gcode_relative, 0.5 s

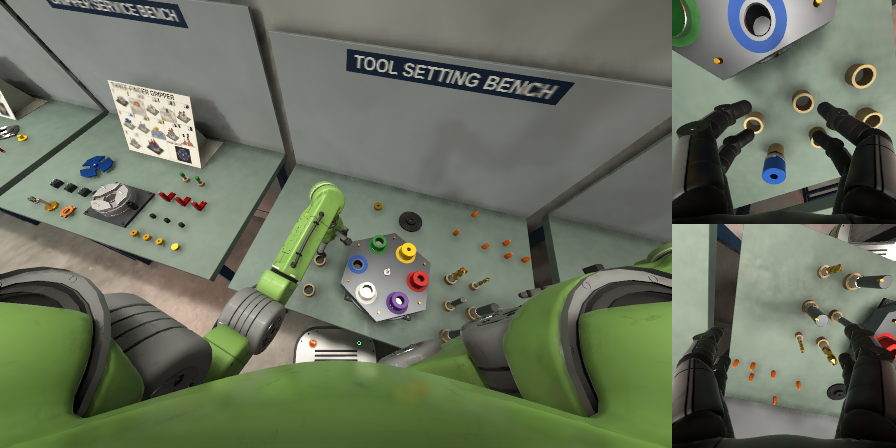R 208 -560 258, 0 0 -100, 0 100 0, 126, tips 18 -74 147, 18 74 147, -18 74 147, -18 -74 147. L 428 20 142, -1 0 -100, -71 71 0, 70, tips 19 43 147, 18 -43 147, -18 -43 147, -18 43 147. Base. Head 0 60. Camera 98 -2 848, 50 0 -87, 0 -100 0

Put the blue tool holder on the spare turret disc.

T1 G91 G1 X0.3 Y0.3 Z0.1
T2 G91 G1 X94.3 Y76.7 Z-15.1 A0.0 B0.0 C0.0 S70.5
